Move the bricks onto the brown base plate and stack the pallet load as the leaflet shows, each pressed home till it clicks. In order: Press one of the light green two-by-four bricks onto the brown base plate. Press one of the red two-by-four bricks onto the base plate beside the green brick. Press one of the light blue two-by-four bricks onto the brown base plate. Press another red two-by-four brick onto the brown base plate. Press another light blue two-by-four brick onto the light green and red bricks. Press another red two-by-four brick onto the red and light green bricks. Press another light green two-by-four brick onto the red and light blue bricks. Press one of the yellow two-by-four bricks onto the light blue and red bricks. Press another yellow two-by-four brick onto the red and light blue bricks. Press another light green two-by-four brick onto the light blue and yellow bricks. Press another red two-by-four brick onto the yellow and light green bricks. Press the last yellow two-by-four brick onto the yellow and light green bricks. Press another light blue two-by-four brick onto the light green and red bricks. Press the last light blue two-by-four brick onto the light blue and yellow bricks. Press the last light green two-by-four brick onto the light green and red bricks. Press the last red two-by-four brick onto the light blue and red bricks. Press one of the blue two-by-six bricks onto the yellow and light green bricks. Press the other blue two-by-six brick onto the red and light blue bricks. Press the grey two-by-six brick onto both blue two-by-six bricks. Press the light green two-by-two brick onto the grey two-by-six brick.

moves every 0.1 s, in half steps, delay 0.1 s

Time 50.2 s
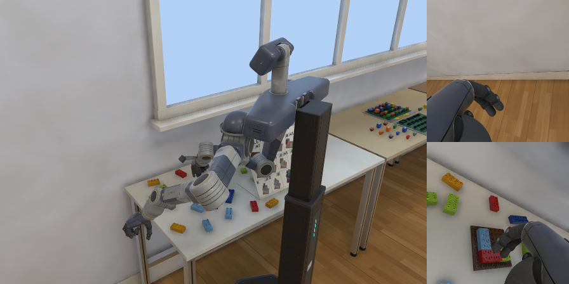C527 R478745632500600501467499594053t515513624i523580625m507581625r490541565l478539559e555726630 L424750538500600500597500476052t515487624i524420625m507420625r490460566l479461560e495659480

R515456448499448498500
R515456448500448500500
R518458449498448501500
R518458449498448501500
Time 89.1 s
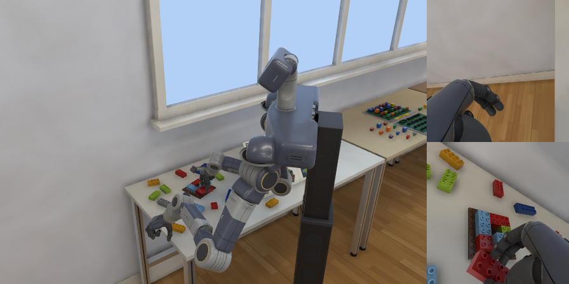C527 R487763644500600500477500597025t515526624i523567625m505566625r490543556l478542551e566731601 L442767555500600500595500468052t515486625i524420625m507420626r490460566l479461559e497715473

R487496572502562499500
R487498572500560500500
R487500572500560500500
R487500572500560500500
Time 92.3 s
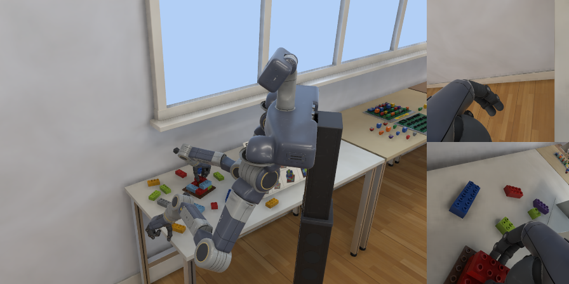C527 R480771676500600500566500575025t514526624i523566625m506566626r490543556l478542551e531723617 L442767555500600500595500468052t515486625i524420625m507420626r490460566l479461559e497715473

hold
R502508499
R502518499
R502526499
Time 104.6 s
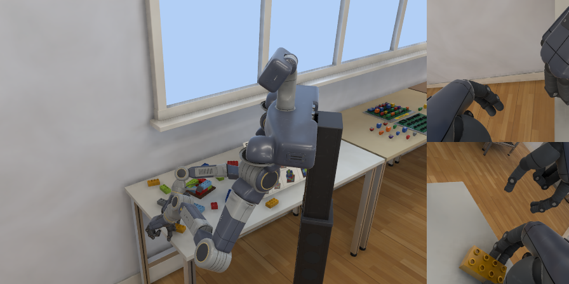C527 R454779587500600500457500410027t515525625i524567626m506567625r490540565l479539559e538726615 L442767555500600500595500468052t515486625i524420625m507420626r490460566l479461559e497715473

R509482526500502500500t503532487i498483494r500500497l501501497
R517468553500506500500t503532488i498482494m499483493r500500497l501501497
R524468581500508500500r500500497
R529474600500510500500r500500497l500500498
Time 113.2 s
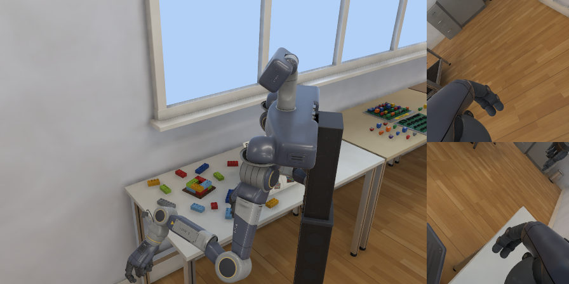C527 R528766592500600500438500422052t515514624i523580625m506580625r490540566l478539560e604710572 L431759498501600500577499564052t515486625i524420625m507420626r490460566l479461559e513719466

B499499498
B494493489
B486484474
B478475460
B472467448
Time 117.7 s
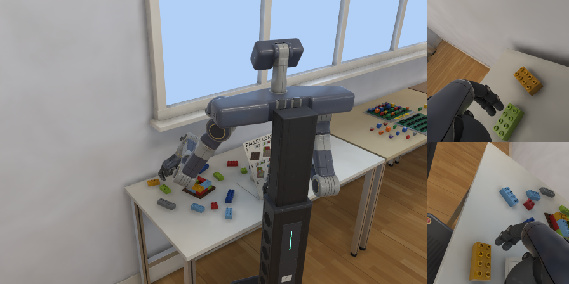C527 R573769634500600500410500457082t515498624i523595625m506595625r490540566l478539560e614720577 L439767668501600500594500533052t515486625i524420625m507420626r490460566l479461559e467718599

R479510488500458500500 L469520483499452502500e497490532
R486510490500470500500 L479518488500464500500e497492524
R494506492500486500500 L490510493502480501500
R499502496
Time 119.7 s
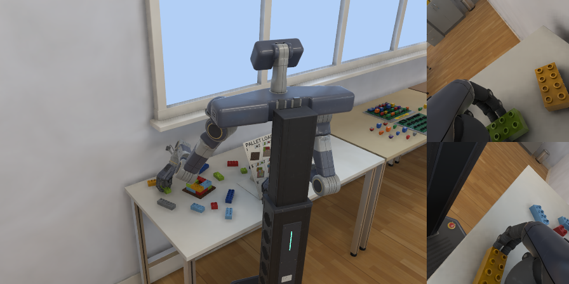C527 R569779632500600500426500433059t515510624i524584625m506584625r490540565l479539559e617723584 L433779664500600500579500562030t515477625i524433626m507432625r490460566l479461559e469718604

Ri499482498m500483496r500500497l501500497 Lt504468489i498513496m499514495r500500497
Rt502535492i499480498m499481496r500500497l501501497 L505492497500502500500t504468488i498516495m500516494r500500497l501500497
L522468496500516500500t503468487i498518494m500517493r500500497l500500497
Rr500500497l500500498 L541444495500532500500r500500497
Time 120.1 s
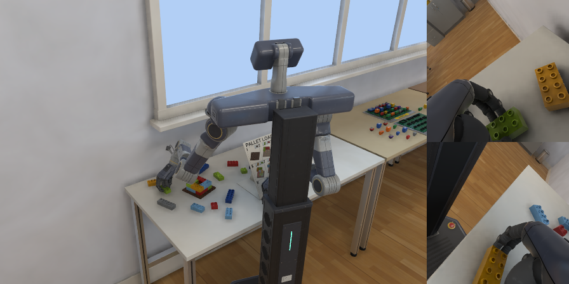C527 R569779632500600500426500433057t515511624i524584625m506584625r490540561l479539555e617723584 L434777664500600500580500560026t515473624i524432625m507433625r490460563l479461557e469719602

Rl500500498 L558434491500544500500r500500497l500500498e510514451
Rm500482496r500501497 L571432491500554500500r500500497l501499498e513514447
L575436492500560500500e516514449
Rl500501499 L575444492500560500500r500499498l500499498e518512451
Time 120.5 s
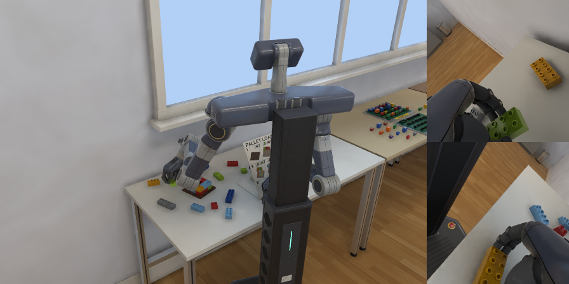C527 R569779631500600500426500433057t515511625i524584625m507584625r490540558l479540553e617723584 L447763663500600500596500528026t515473624i524433625m507433625r491460559l479460554e472723591

L575460492500560500500e518510451
Rr499501499l500501499 L575474490500560500500e513504452
L575486490500560500500r499499498l500499499e499496452
L575496492500560500500e479484457
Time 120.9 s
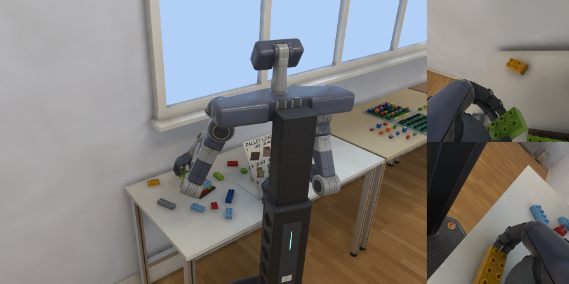C527 R569779632500600500426500433057t515511625i524583625m507584625r490541557l479541552e617723584 L462756661500600500599500488026t515473624i524433625m507433625r491459558l479459552e475724583

Rr500501499l500501499 L573506491500558500500e463474463
L569516490500554500500t504468488r500498499
L552532492499540498500
L531546494499524498500
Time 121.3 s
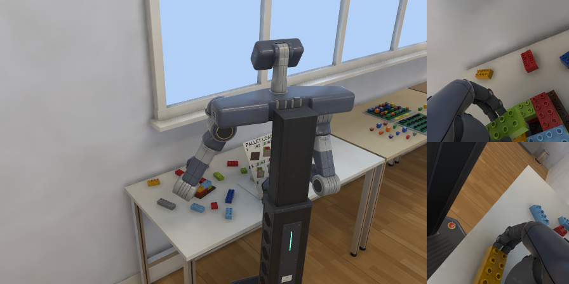C527 R569779632500600500426500433057t515511625i524583625m507584625r490542556l478542551e617723584 L479758660499600500582501443026t515473624i524433625m507433625r490457556l478458551e466718574

L513538497
L504520499500502500500
L502508499
L501502498
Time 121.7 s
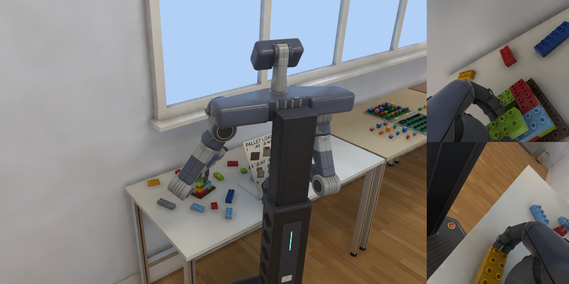C527 R569779632500600500426500433057t515511625i524583625m507584625r490542556l478542551e617723584 L482765659500600500578500437026t515473624i524433625m507433625r490457556l478458551e465717573

hold
hold
L501502496
L502506494500498500500
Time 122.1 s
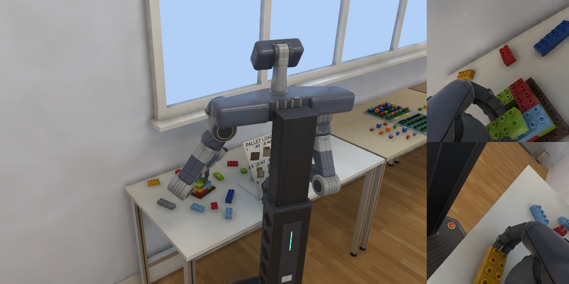C527 R569779632500600500426500433057t515511625i524583625m507584625r490542556l478542551e617723584 L481765659500600500578500437026t515473624i524433625m507433625r490457556l478458551e465716573

L502506494
L501504496
L501504498
L501506498
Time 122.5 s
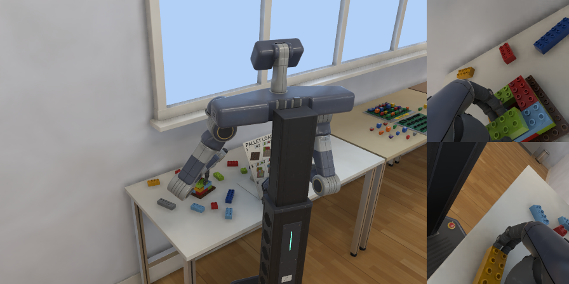C527 R569779632500600500426500433057t515511625i524583625m507584625r490542556l478542551e617723584 L481767658500600500579500438026t515473624i524433625m507433625r490457556l478458551e465716572

hold
hold
L502510499
L502516499
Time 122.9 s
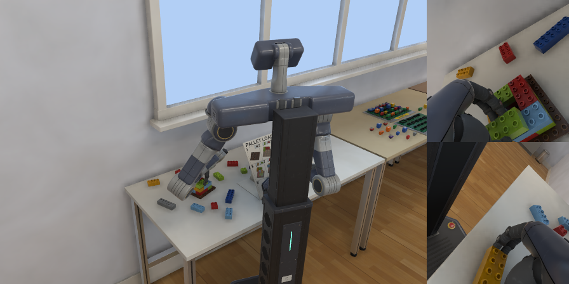C527 R569779632500600500426500433057t515511625i524583625m507584625r490542556l478542551e617723584 L481767658500600500579500438026t515473624i524433625m507433625r490457556l478458551e465716572

L501524498
L501530498
L501528498
hold
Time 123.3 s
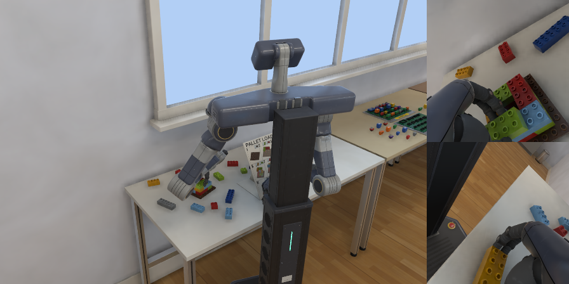C527 R570779631500600500426500433057t515511625i524583625m507584625r490542556l478542551e617723584 L481769658499600501579501438025t515474624i524434625m507433624r490457556l478458551e465716572

hold
hold
L501508498t502483495i499508498m499508498
R499494502 L501498498t500499500i500501500m500501500
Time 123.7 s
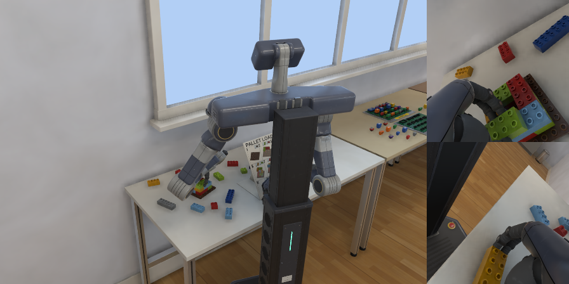C527 R570779631500600500426500433057t515511625i524583625m507584625r490542556l478542551e617723584 L481769658499600501579501438025t515474624i524434625m507434624r490457556l478458551e464716572

R498466499t503536491r500501500 L502496499t500501500i500499500m500499500
R497436497500502500500 L502490499t500502500i500497500m500498500
R484418489500508500500 L499462502500504500500t500503500i500496500m500497500
R467414483500514500500 L493436509502510501500t500508499i500492500m500492500r500501502l500501502
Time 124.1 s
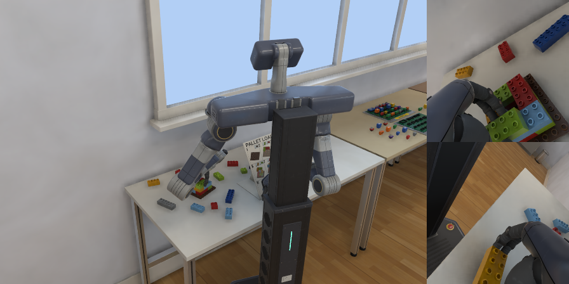C527 R568769631500600500425500434057t515511624i524584625m507584625r490543556l478542551e617723583 L481767659500600500578500438031t515477624i525431625m507431624r490457556l478458551e464716573

R442420476500526500500 L482444528500530500500t500511499i500490500m500489500r500504503l500502504
R420432474500536500500e502500499 L468468549500550500500t500508500i499492500r500501505l500501503
R405446490500544500500 L461490558500558500500t500503501m499496501r500501503l501502503
R399460513499548502500 L460508560501558498500r500499505l501502503
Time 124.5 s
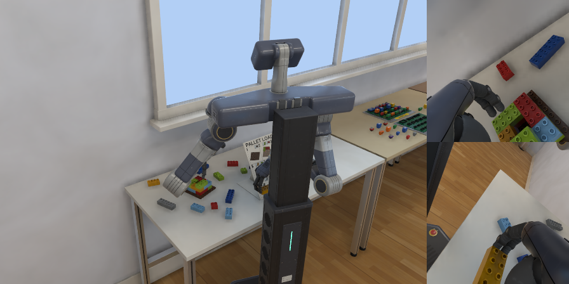C527 R557754627500600501414501448057t515511624i524584625m507584625r490543556l478542551e618723583 L477757665500600500563500422051t515487624i524421625m507421624r490460559l478460554e458712574

R399478540499550502500 L460520560502560499500l501501503
R404492562499550502500 L460526560502560501500r500499503
R408498570499550502500 L463528558502558501500r500500502l500500501
R412500569501548502500 L463528556502556499500l500500501
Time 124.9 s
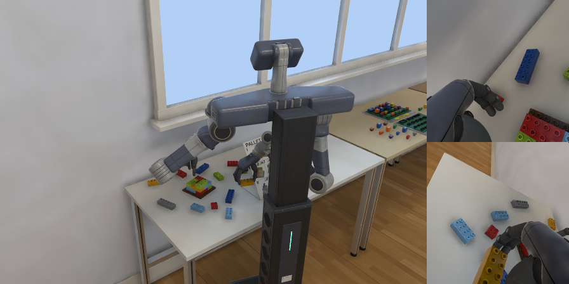C527 R532748636501600500401501487057t515511624i524584625m507584625r490543556l478542551e613730607 L467762680500600499517499401052t515487625i524420625m506420625r490459564l479461558e442694584

R423500561501540502500 L466524549502548499500r500501501e464426571
R436500551501534502500 L468518541502540499500r500501501l500499501e483454560
R443500546501532502500 L471516536502536501500e498482551
R441500546501532502500 L473516538502536501500e510510544
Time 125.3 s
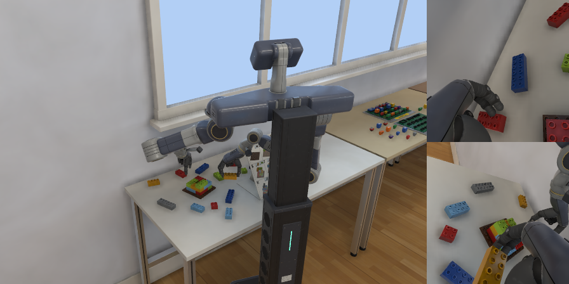C527 R515748649500600500401500517057t515511624i524584625m507584625r490543556l478542551e607730628 L460767690500600499482499402052t515487625i524420625m506420625r490460566l478461559e437683597

R439500547499532502500 L474518541502538501500e526540542
R439500547500532500500 L477520539502540501500e537554539
R431502555502538501500 L478522535502538501500e540548549
R420508563501544502500 L481522530502534501500
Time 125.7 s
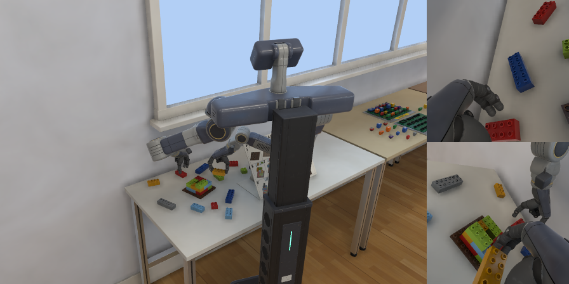C527 R501749660501600500409501541057t515511624i524584625m507584625r490543556l478542551e595725643 L454771700500600500455500411052t515487625i524420625m506420625r490460566l478461559e444693607

R431526553501536502500 L488514520502522501500
R452548537501526502500 L496506505499510502500
R476558518499516502500 L502498499499502502500
R494558507
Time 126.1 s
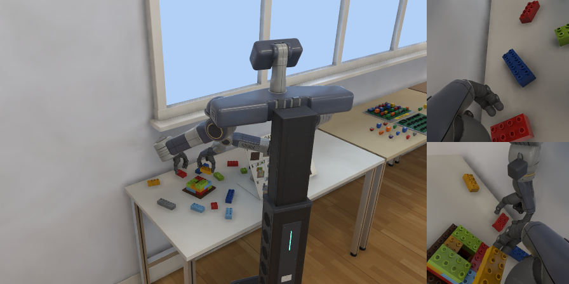C527 R488755670501600500420500560057t515511624i524584625m507584625r490543556l478542551e586720647 L452774703501600500443500418052t515487625i524420625m506420625r490460566l478461559e447694613

R504546501t504536491
R504528499502500501500
R502514499
hold
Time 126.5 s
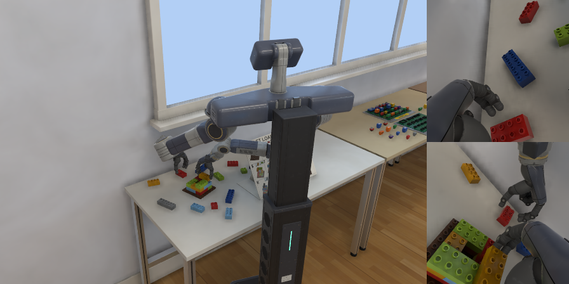C527 R487765671500600500422500563057t516511624i524584625m507584625r490543556l478542551e586721646 L452774703500600500443500418052t515487625i524420625m506420625r490460566l478461559e447694613

hold
hold
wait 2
R504498499
R504496499
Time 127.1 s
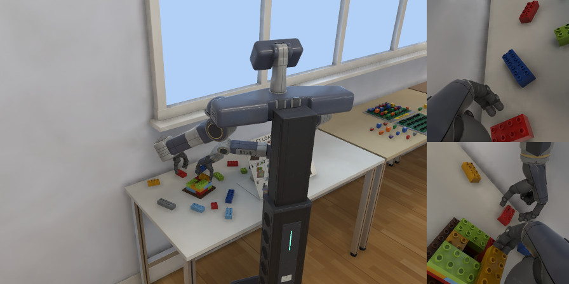C527 R487765671500600500422500563057t516511624i524584625m507584625r490543556l478542551e586721646 L452774703500600500443500418052t515487625i524420625m506420625r490460566l478461559e447694613

hold
hold
R501504498500498500500 L503516497500502500500t500498500i500501501m500502500
R501508498 L503532497t500495500i500505501m500505500
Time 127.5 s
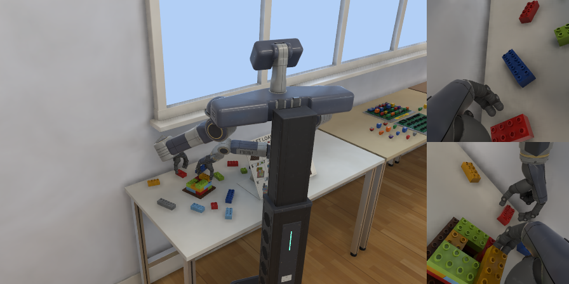C527 R487765671500600500422500563057t516511624i524584625m507584625r490543556l478542551e586721646 L452774703500600500443500418052t515487625i524420625m506420625r490460566l478461559e448695614

R501512498500498500500 L504524499t500495500i500505500m500505500
R502512499 L502506499t500495500i500506500m500505500
R502506499 Lt500495500i500506500m500505500
Rt502536492m499483497 Lt500495500i500506500m500505500
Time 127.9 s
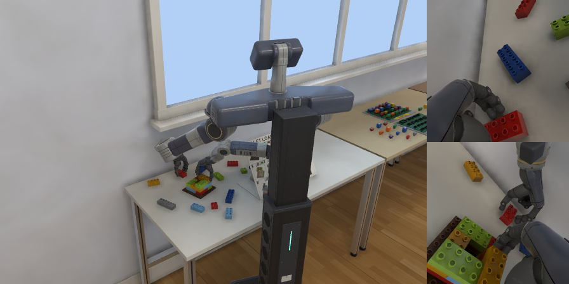C527 R487767671500600500421500562057t516511624i524584625m507584625r490543556l478542551e586721645 L452779703501600500442500418040t515481625i524426626m506426625r490460566l478461559e450697615

Lt500495500i500506500m500505500
Lt500495500i500506500m500505500
Lt500498500i500506500m500503500
Lt500500499i500507499m500500499
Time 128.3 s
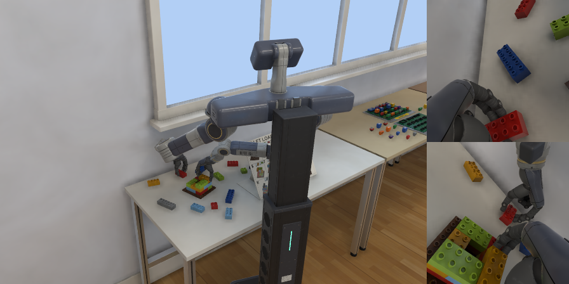C527 R487767671500600500421500562057t516511624i524584625m506583625r490543556l478542551e586721645 L452779703501600500442500418030t515477625i524434626m506431626r490460566l478461559e450697615

Lt501486497i499506498m500506498r500500499l501500499
Lt502471491i498510496m499512495r500500497l501500497
Lt504462486i498515494m499516494
Lt504465487i498517494r500500497l500500497
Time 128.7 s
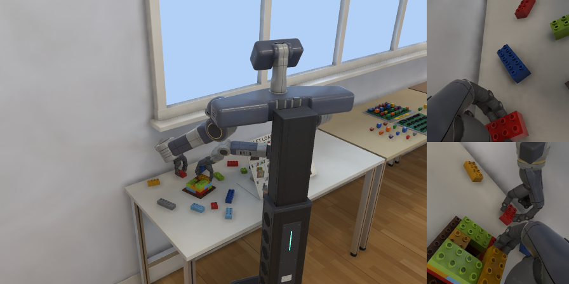C527 R486767671500600500421500562057t516511624i524583625m506583625r490543556l478542551e586721645 L452779703500600500442500418027t515476624i523435625m506432625r490460565l479461558e450697615

Rt500519498i499490500m500491499 Lm500517493r500500497
R502500499t499500500i500499500m500499500 Lr500500497l500500498
Rt500499500i500501500m500501500 Lr500500497l501499498
R503498497t500498500i500503500m500503500
